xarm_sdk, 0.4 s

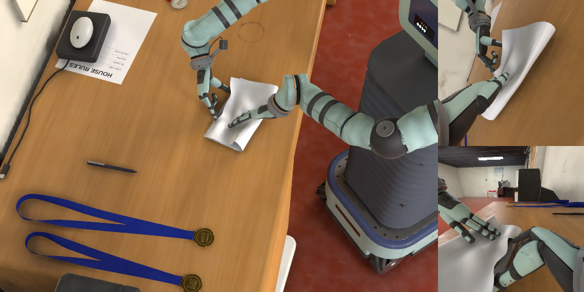R 511 -300 762, -35 62 -70, 87 50 1, 57, tips 14 -9 104, 13 86 105, 5 36 63. L 472 -162 759, 16 29 -94, -63 76 13, 25, tips 47 -87 63, 22 -121 81, 4 -129 85. Camera 953 576 2253, -21 -45 -87, -85 52 -6
right.set_servo_cartesian([511.1, -300.2, 762.0, 179.4, -45.4, 120.5])
right.set_gripper_position(606)
right.move_thumb(13.6, -8.7, 103.9)
right.move_index(12.7, 86.5, 104.7)
right.move_middle(5.3, 36.3, 62.8)
left.set_servo_cartesian([471.6, -161.7, 759.0, 172.1, 17.7, -142.8])
left.set_gripper_position(267)
left.move_thumb(47.1, -86.9, 62.8)
left.move_index(22.3, -120.6, 81.3)
left.move_middle(4.2, -129.2, 85.5)

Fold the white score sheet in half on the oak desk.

right.set_servo_cartesian([510.6, -300.1, 760.4, 179.1, -45.3, 120.8])
right.set_gripper_position(592)
right.move_thumb(8.8, -7.6, 103.9)
right.move_index(12.3, 87.5, 105.1)
right.move_middle(5.3, 36.2, 62.8)
left.set_servo_cartesian([472.7, -174.4, 756.4, 173.9, 17.2, -143.9])
left.set_gripper_position(263)
left.move_thumb(47.0, -87.2, 62.4)
left.move_index(22.2, -120.5, 81.0)
left.move_middle(4.2, -129.0, 86.1)
